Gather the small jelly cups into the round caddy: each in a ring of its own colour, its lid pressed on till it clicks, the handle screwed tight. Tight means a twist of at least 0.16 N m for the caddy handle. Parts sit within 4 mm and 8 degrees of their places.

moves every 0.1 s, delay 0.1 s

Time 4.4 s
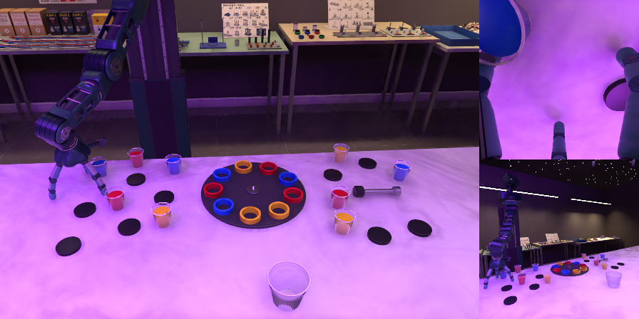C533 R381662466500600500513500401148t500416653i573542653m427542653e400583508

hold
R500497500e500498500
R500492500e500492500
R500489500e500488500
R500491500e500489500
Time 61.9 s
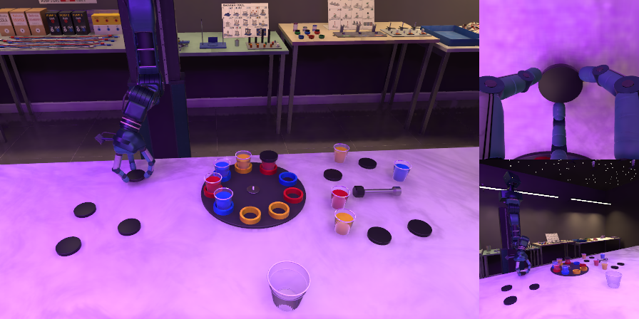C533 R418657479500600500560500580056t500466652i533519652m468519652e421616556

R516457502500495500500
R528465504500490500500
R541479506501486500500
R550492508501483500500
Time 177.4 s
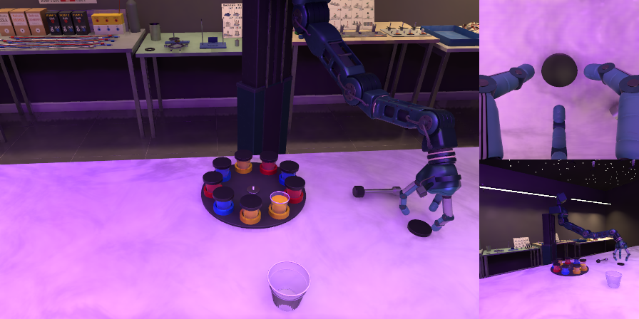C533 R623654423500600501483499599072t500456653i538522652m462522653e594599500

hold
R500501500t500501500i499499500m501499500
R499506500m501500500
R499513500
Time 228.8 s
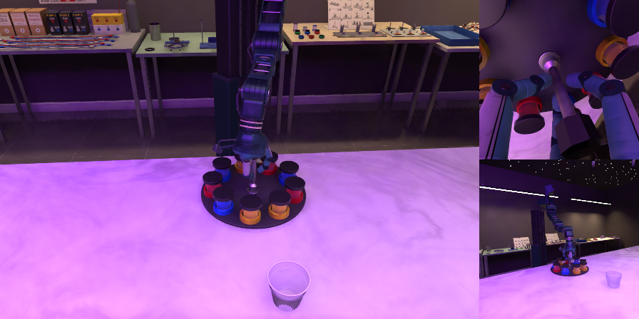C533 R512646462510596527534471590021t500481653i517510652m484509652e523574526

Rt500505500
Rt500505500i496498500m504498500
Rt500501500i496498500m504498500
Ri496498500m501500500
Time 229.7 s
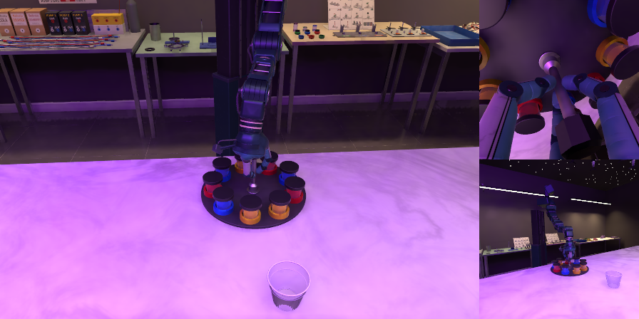C533 R512647462510596527534471590010t500487652i511507652m489506652e523574526

R500499500500509500500
R500500500501519500500
R499500501501536500500
R499499502500551500500
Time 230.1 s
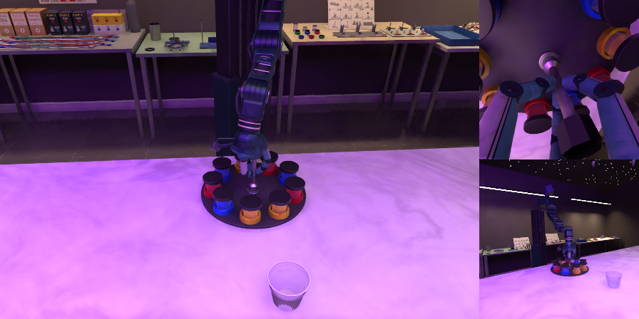C533 R512647462516595525551470580010t500487652i511507652m489506652e523572526

R499500502500558501500t500512494i486492492m515491491
R500500503500559501500t500514493i484491490m517490489
R500499503500559500500t500515492i483490489m518489488
R501499503500560500500m518489488
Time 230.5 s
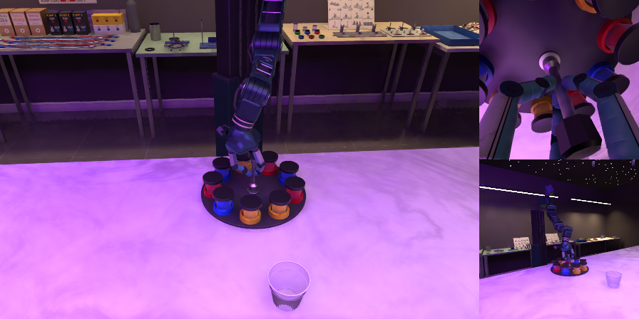C533 R512647463529596504595471514009t500487652i511506652m489506652e523574527

R501499502501560500500m518489488
R502499502501559500500m518489488
R502499502500559499500
R503499501500559499500
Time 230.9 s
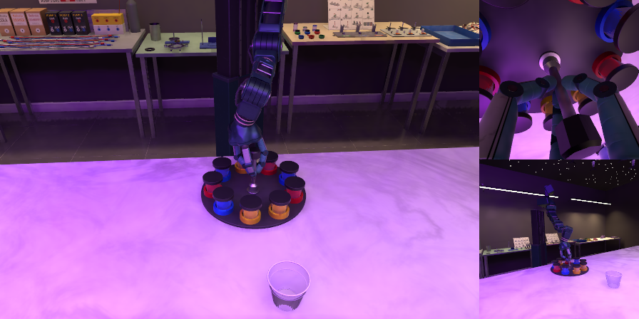C533 R512647463519596478563471428009t500487652i511506652m489506652e524575527

R503499501500559499500
R503499500500559500500
R503499499500559500500
R503499499500560499500
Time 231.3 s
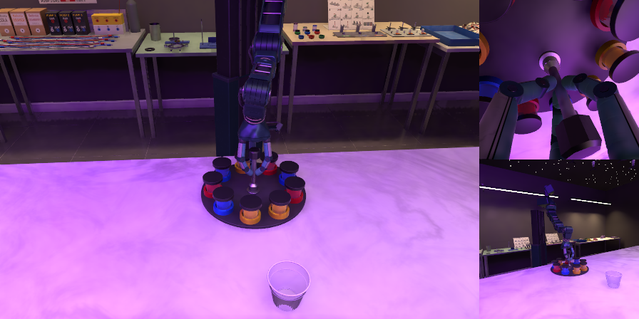C533 R512647463494596472485471406009t500487652i511506652m489506652e524575527

R502499498499560499500
R502499498499559500500
R501499498499559500500
R501498497499560499500
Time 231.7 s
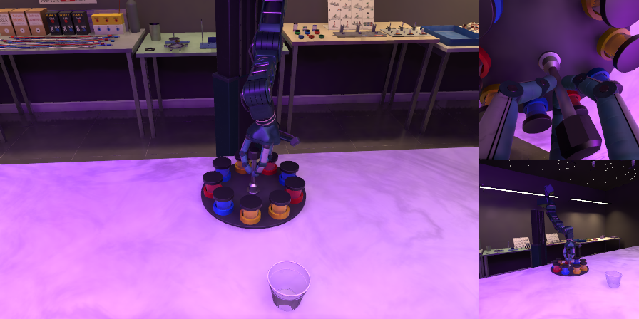C533 R513647463474595486417470453009t500487652i511506652m489506652e524574526

R500498497499559499500
R500498497499559500500
R499498498499559500500
R499498498499559500500
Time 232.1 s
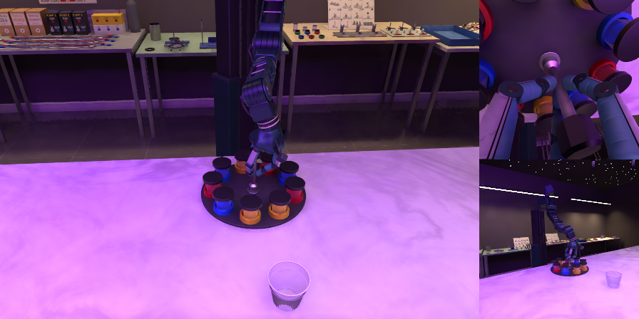C533 R513647462473596511411470534009t500487652i511506652m489506652e524573526

R498498498500559500500
R498498499500559501500
R498498499499559501500
R498498499499555501500
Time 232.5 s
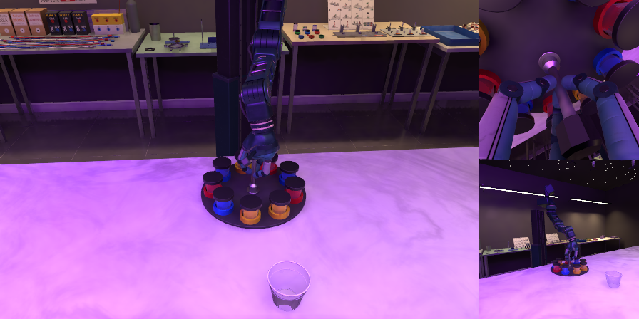C533 R512647462491595529470470591009t500487652i511506652m489506652e523573526

R499498500499535500500t500512494i486492491m516490490
R500498500500513500500t500511495i487493493m514491491
Rt500510495i488493493m513491492
Rm513491492
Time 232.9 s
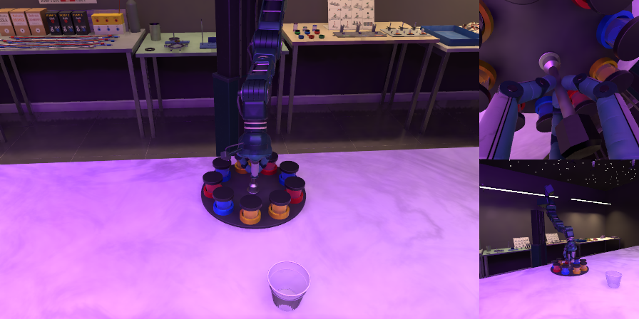C533 R512647462500596530500470596009t500487652i511506652m489506652e523572526

Rt500508496i491495495m510493494
R500498500500498501500t500503499i497498498m504498498
R500498500500496500500t500499500i501500500m499500500
R501499500500493500500t500499500
